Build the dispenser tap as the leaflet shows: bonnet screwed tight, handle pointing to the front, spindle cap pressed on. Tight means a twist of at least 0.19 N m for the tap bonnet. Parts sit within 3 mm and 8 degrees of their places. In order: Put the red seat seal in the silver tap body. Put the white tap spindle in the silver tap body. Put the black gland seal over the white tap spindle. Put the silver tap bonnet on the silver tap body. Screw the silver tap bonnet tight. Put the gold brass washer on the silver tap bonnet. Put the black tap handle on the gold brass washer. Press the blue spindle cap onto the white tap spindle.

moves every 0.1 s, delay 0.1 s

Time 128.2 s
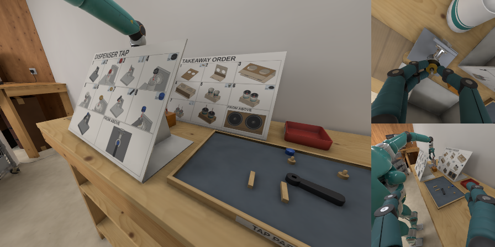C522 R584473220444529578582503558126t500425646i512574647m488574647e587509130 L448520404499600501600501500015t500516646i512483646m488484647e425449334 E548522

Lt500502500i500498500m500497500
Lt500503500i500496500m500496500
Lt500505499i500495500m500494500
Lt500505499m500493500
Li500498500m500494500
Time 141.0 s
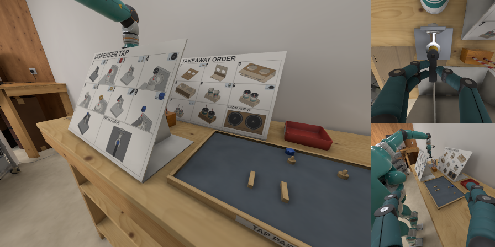C522 R584472220444529578582503558126t500425646i512574647m488574647e587509130 L443511398498600500582502443011t500514645i512485646m488486647e416444329 E548522

L501506501
L500506500
L500506500
L500506500
L500506500
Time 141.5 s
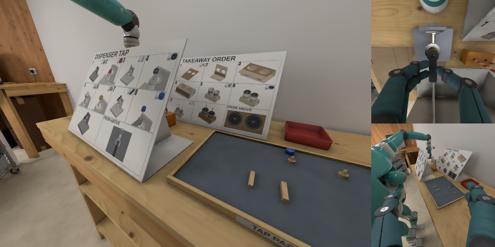C522 R584472220444529578582503558126t500425646i512574647m488574647e587509130 L444514398499600500582501443011t500514645i512485646m488486647e417445330 E548522

L500506500
L500505500
L500505499
L500506499
L500505500
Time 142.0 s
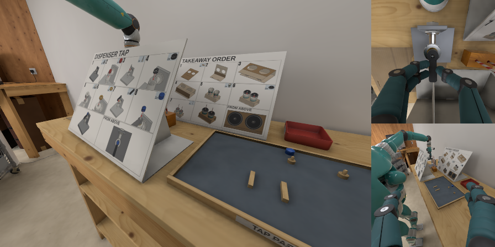C522 R584472220444529578582503558126t500425646i512574647m488574647e587509130 L444517398499600500582501443011t500514645i512485646m488486647e417446330 E548522

hold
L500502500
L500502500
L500502500
L500502500
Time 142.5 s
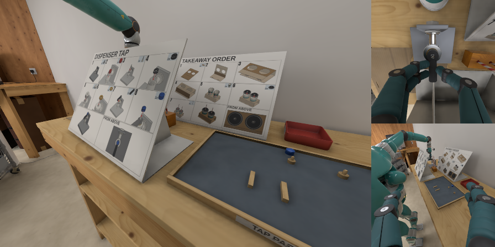C522 R584472220444529578582503558126t500425646i512574647m488574647e587509130 L444518398499600500582501443011t500514645i512485646m488486647e417446330 E548522

hold
hold
Lt500490496i500507498m500510496
Lt500496499i500503500m500504499
Lt500501500i500499500m500499500
Lt500502500i500498500m500498500
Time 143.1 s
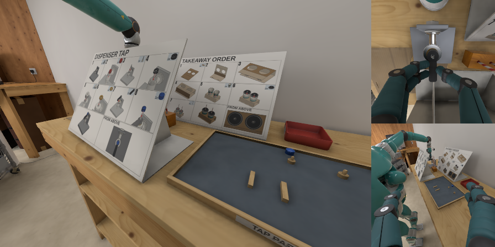C522 R584472220444529578582503558126t500425646i512574647m488574647e587509130 L444519398499600500582501443012t500514645i512485646m488486647e417446330 E548522

Lt500503500i500497500m500497500
Lt500504500i500496500m500496500
Lt500505500i500496500m500495500
Li500498500m500497499
hold
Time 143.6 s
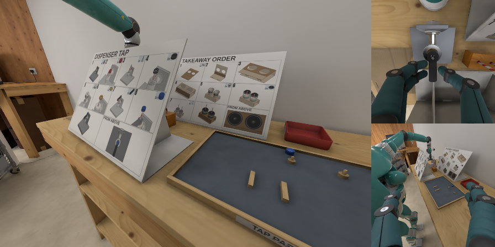C522 R584472220444529578582503558126t500425646i512574647m488574647e587509130 L444519398499600500582501443021t500519646i512481646m488481647e417446330 E548522

hold
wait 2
L500487500t500506500i500493500m500494500
L500473500
L500461500502499500500
L501454499504499500500
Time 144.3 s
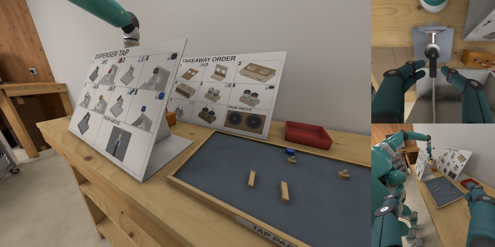C522 R584472220444529578582503558126t500425646i512574647m488574647e587509130 L443513398499600500582501443033t500526646i512476646m488476646e416445330 E548522

L505446496508498500500t500501500
L511443491513497500500m500499500
L524453482518498499500
L536466474520500498500
L546478467522500496500
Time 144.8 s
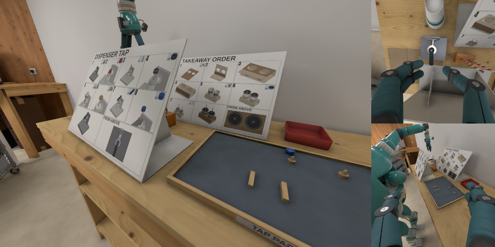C522 R584472220444529578582503558126t500425646i512574647m488574647e587509130 L449487394500598519584511447037t500528646i512473646m488473646e407442324 E548522

L550488464524500493500
L553496462523501489500
L554500461521502486500
L554502461518502484500
L554503462513502482500
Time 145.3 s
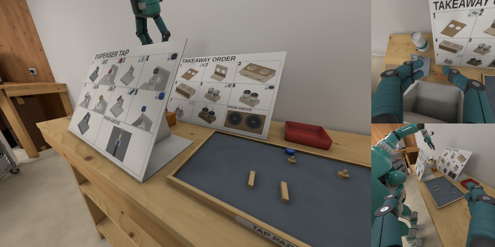C522 R584472220444529578582503558126t500425646i512574647m488574647e587509130 L477479377513580559586519454037t500528646i512473646m488473646e399445319 E548522

L554503463506503482500
L555502463501504483500e525483509
L554501464496504485500
L554499464493504486500
L554503464490504488500
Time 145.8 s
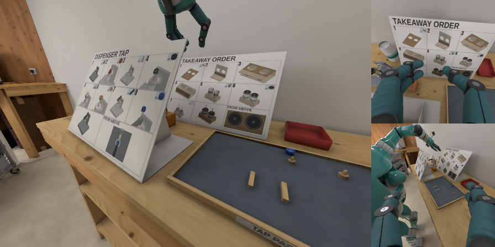C522 R584472220444530578582503558126t500425646i512574647m488574647e587509130 L507479357539565566587498450037t500528646i512473646m488473647e410438324 E548522

L555501465488503490500e543479508
L555501465485503494500e549477504
L555500465482503499500
L555505465480502505500
L554513466479501510500
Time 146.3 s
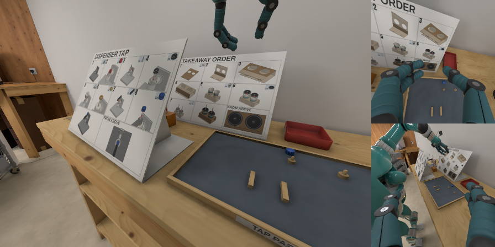C522 R584472220444529578582503558126t500425646i512574647m488574647e588509130 L541480336551574543582472451037t500528646i512473646m488473646e443425327 E548522

L549526469479500514500
L544537473480498517500e572508492
L534549479483496518500e567518491
L524557486485494518500e560529493
L514561492488493517500
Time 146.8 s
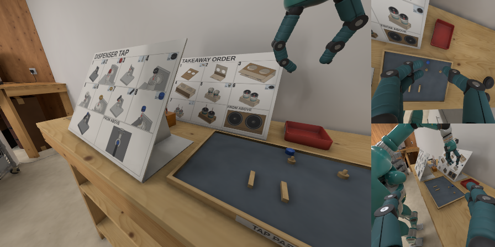C522 R584473220444530578582503558126t500425646i512574647m488574647e587509130 L562497322528595517590480462038t500528646i512473646m488473647e474428325 E548522

L506563497491494516500
L503553500494495511500
L500547500496497507500
L499538500498498504500
L500528500
